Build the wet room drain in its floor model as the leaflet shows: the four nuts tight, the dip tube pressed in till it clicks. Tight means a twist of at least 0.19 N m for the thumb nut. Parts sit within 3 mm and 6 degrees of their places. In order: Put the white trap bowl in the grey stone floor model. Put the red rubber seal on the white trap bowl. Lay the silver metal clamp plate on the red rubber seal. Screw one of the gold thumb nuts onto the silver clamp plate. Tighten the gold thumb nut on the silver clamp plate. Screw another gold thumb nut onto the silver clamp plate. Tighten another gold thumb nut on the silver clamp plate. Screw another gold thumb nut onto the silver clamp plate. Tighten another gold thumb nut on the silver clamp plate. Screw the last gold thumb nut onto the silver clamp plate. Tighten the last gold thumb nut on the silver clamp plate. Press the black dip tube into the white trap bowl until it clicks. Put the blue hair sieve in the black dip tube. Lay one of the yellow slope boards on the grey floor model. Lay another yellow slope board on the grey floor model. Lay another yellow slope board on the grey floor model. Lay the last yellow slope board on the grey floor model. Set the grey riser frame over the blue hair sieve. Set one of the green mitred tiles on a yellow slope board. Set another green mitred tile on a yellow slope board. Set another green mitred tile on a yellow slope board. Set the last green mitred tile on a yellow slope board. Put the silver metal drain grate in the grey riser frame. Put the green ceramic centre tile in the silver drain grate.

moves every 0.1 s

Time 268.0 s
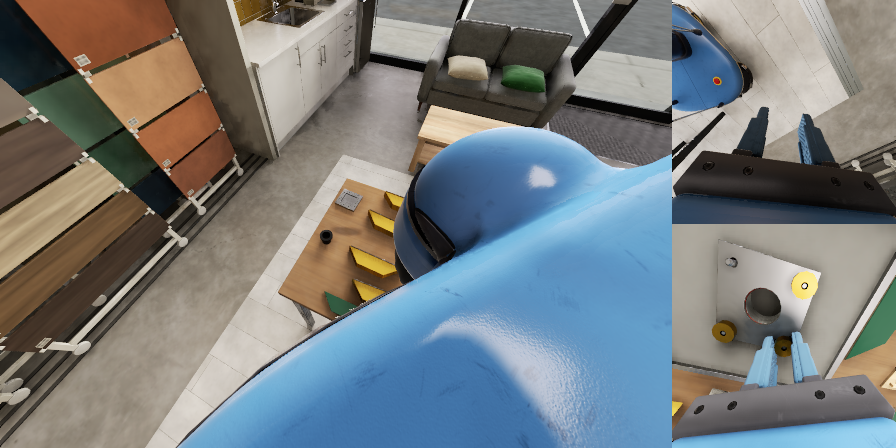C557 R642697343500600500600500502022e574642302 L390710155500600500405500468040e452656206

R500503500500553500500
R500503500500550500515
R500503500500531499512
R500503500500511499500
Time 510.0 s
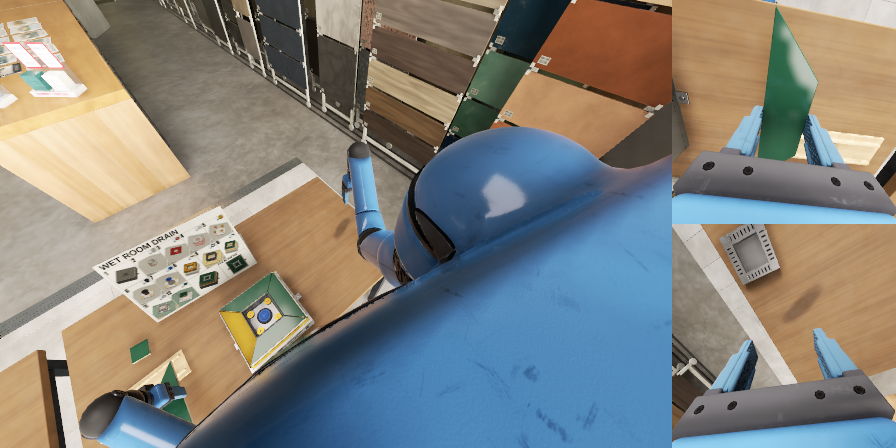C557 R519685400500600499409500457074e528643322 L380713231499600500419499442054e455656204

L519493523500535499500
L518493523500535499500
L518492523500534500500
L518492524501535500500
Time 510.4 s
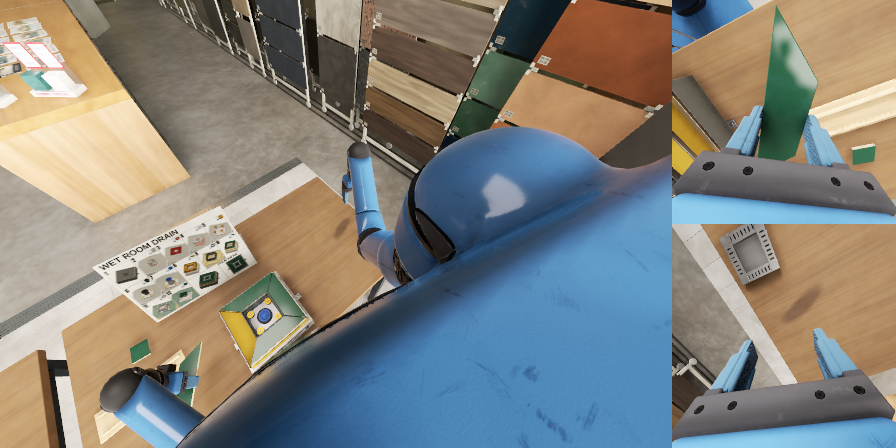C557 R519685400500600499409500457074e528643322 L388708241499600500400499492054e458655202

L518493524501535499500
L518494524500534499500
L518494523500534500500
L518494523500535500500
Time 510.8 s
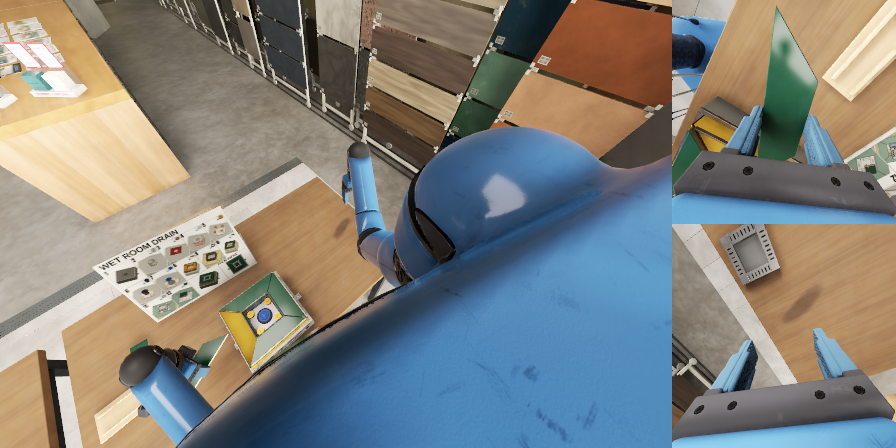C557 R519685400500600499409500457074e528643322 L395704251500600500408500539054e457655201

L518496521500535499500
L517498519501534499500
L516500518501534500500
L515501517500535500500
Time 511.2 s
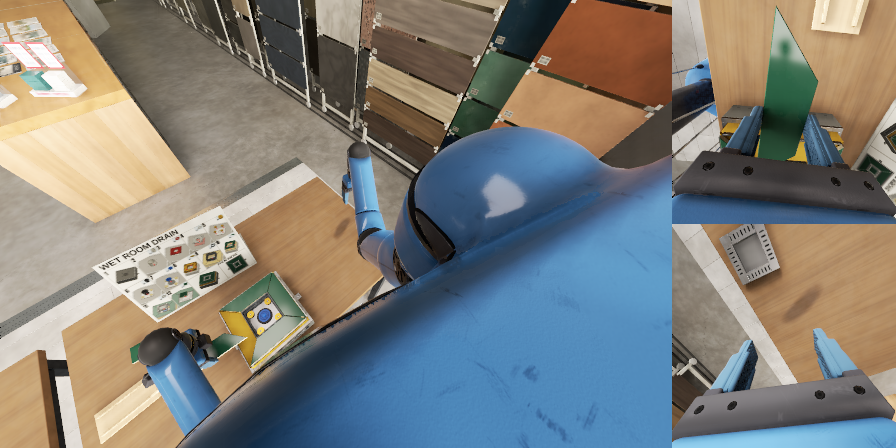C557 R519685400500600499409500457074e528643322 L404701261500600500446500584054e455656201

L514503515500535500500
L514505513500535500500
L514506513500534499500
L514506513500534499500
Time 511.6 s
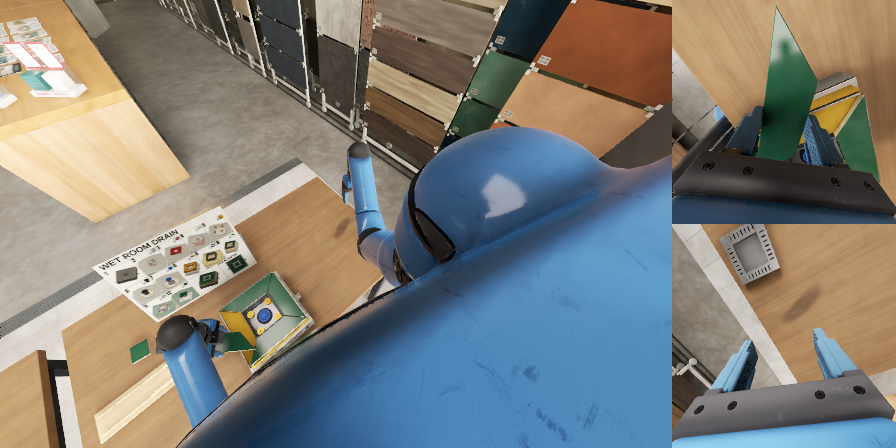C557 R519685400500600499409500457074e528643322 L410702267500600500498500600054e454656202

L514506512500535500500
L513506512501535500500
L513506512501534500500
L512506512500532500500
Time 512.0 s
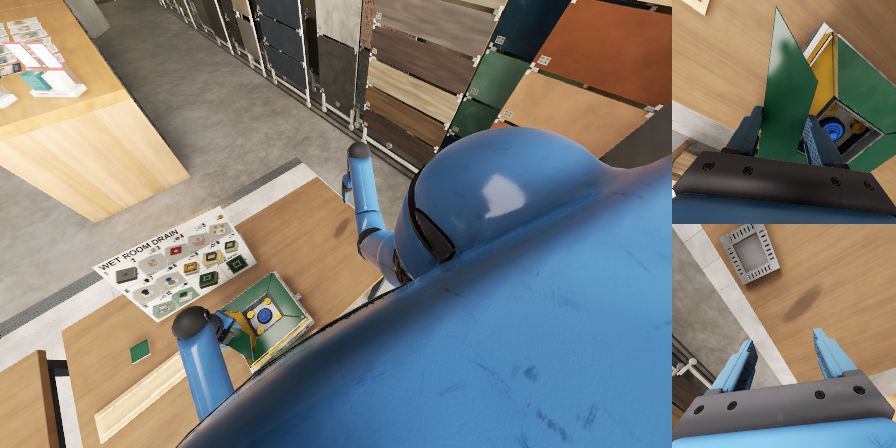C557 R519685400500600499409500457074e528643322 L416703273500600500550500587054e453656203

L510506510500527500500
L507507507500520499500
L505511504500512499500
L503514501500505500500
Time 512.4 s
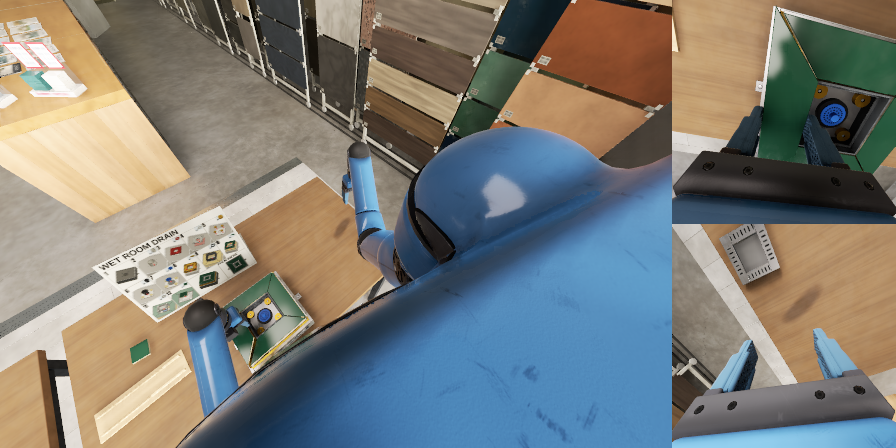C557 R519685400500600499409500457074e528643322 L419705276501600500575500567054e452656204

L501511500
hold
hold
L500506499501501499500
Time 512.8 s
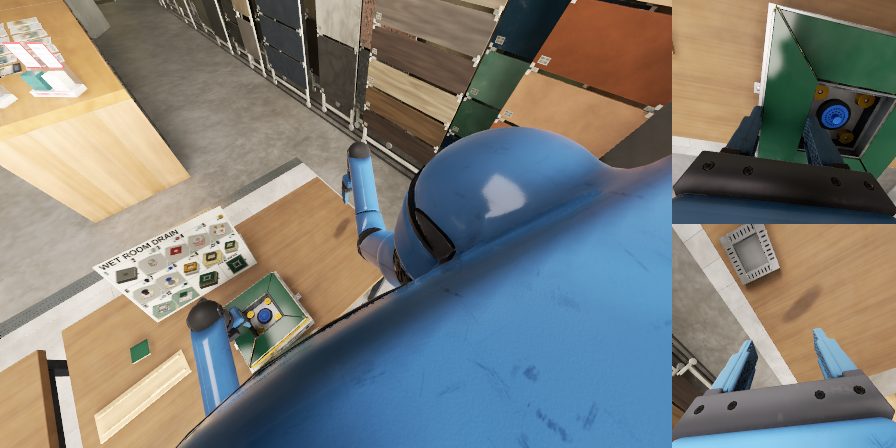C557 R519685400500600499409500457074e528643322 L420707277500600500575500566054e452656204

L500510499502501498500
L500511499503500497500
L500509499503500497500
L500506500
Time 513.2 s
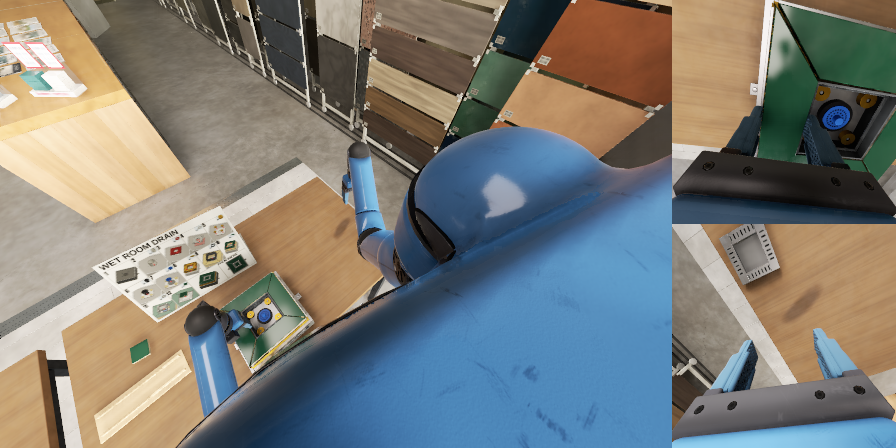C557 R519685400500600499409500457074e528643322 L420710276504600504576494565054e453656203

L500504500
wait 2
L500504500500499500515
L500504500500500500512
hold
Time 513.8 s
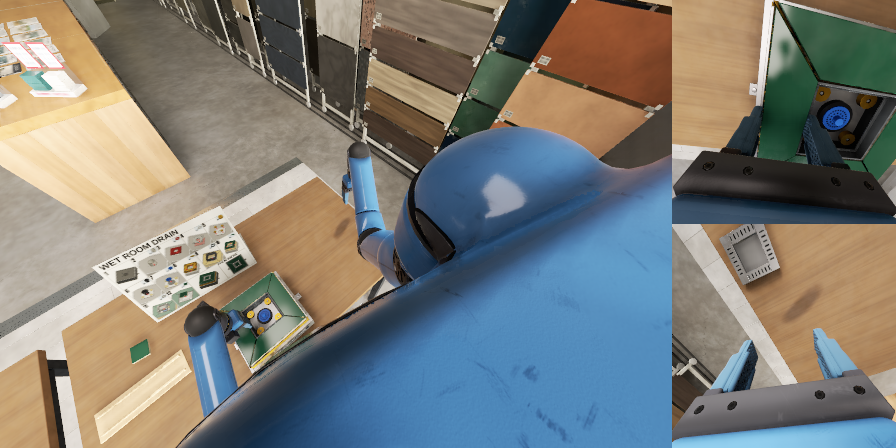C557 R519685400500600499409500457074e528643322 L420711276505600503576494565054e453656203

L500504500501500500500
hold
L500504499
R503509497500499500460 L500500499
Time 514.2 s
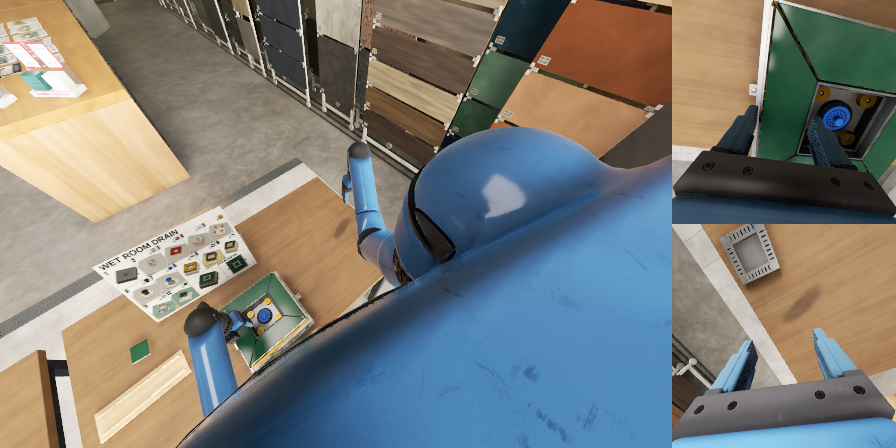C557 R519685400500600499409500457074e528643322 L420711276505600504576494565066e453656202

R509519491500498500460 L500495499
R516530484500497500460 L496493495499497500500
R522539478500495500500 L488494487499491500500
R524544475501494500500 L477494477499485501500
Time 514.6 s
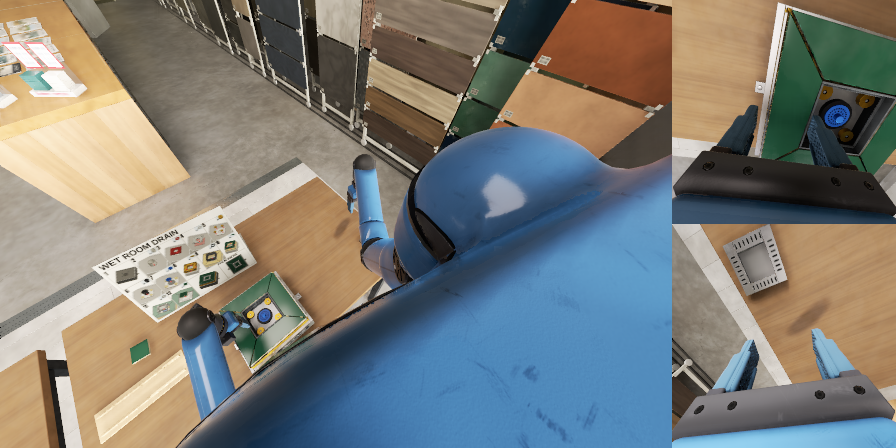C557 R526696393500600499412499453063e531647315 L417706273504600504571494570066e454656202

R525546474501494500461 L467493468498478501500
R526547474500494500500 L461491463497474501500
R526547474500494500500 L459490461497473501500
R524544476500495499500 L463491464498475501500
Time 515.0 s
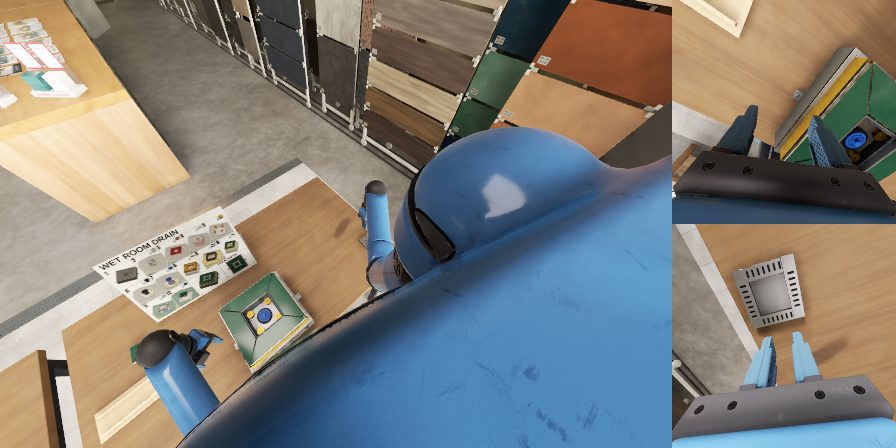C557 R537715382499600499417499445024e534652303 L401701258502600502541497591066e456656202

R521538480501496499500 L469493470498479501500
R516529485501497500500 L476496478498484502500
R510520490500498500500 L484499485498490501500
R506512495500498500500 L492501492499495501500
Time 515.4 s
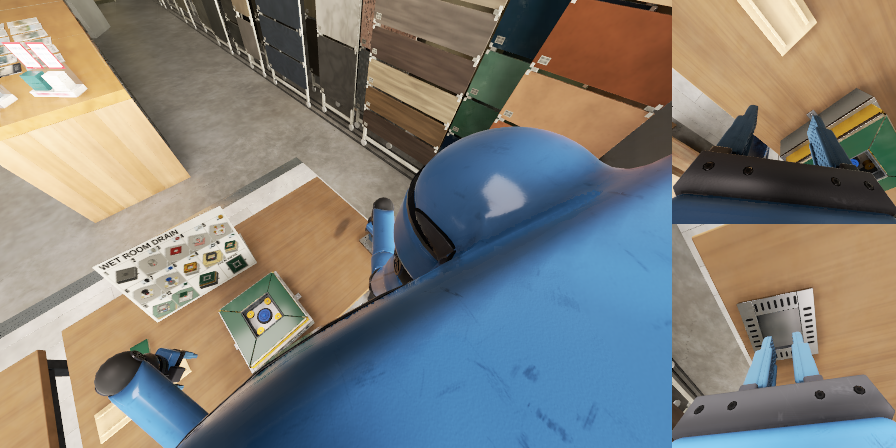C557 R544727375500600500420499441024e535653297 L390697248501600501517499598066e455656203

R503507498 L497503497
hold
hold
R499512500500501499500
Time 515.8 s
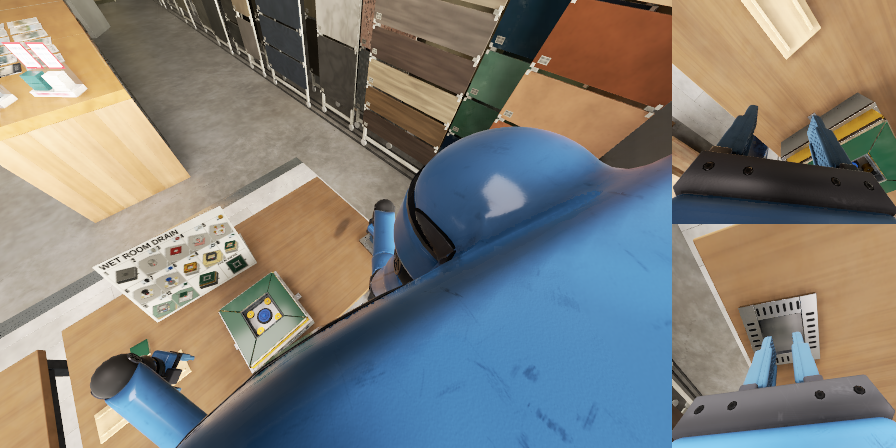C557 R545728374500600500420500440024e535653297 L389697247500600500516500599066e455656203

R500521500
R500521500
R500516501500500500519
R500510500
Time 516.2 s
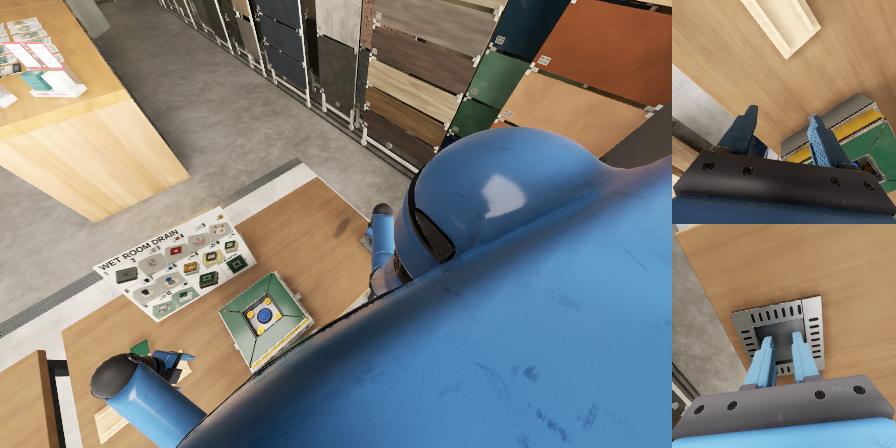C557 R545735375500600499420500440024e536653299 L389697247500600500516500599066e455656203

R500506500
hold
hold
hold
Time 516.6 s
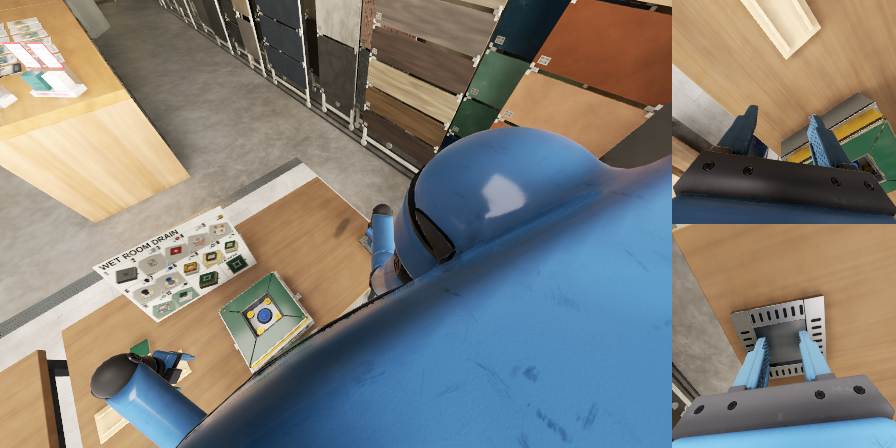C557 R545735375500600500420500440039e536653299 L389697247500600500516500599066e455656203

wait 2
R500501500
R500491500
R500481500
R500481500
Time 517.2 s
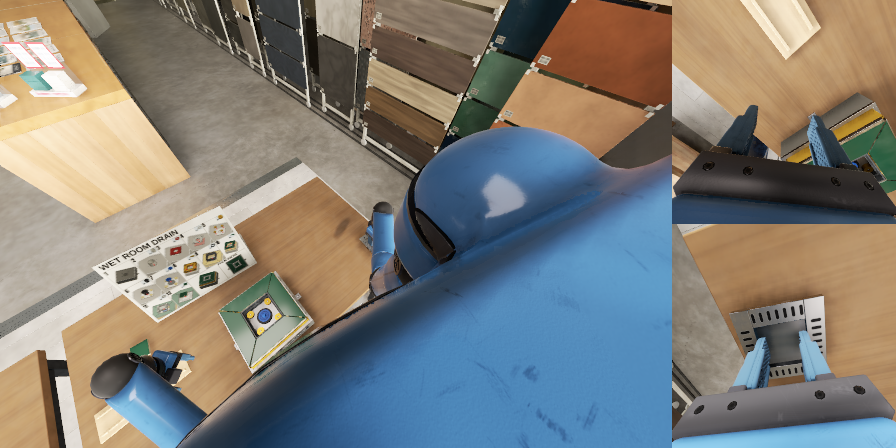C557 R545730374500600499420500440039e535653297 L389697247500600500516500599066e455656203

R500486500
R500494499
hold
hold
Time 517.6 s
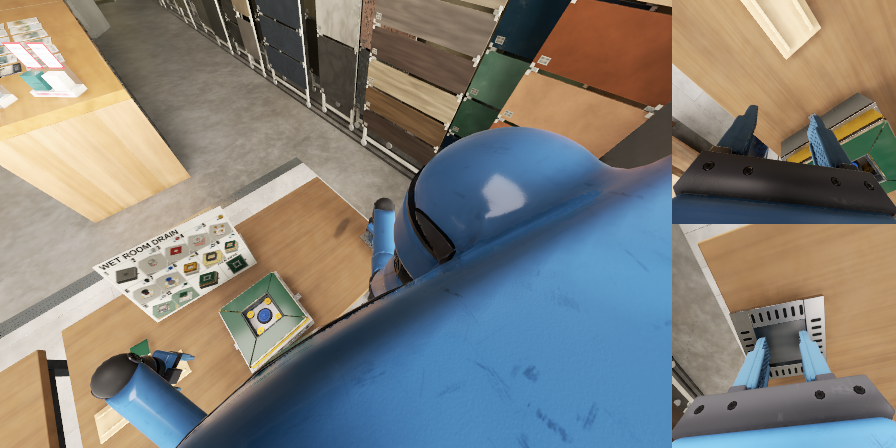C557 R545726374500600499420500440039e535653297 L389697247500600500516500599066e455656203

hold
hold
R491499493500497500500
R480496484500492500500
